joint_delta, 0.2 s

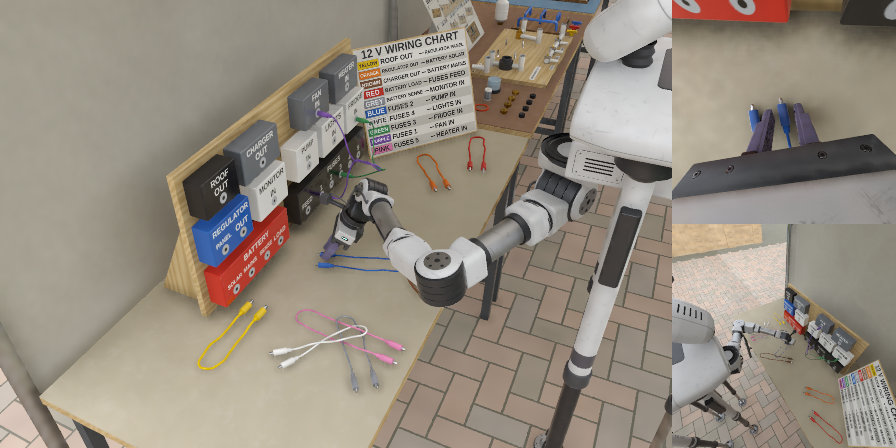R joints -69 83 98 117 130 75 106, 775 113 19, 50 18 -85, 34 -94 0, 28. Torso joints 658. Base. Camera 145 1166 1051, 39 -69 -61, -88 -46 -4

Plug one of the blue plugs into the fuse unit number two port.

R500499502499501499500500 B500500500
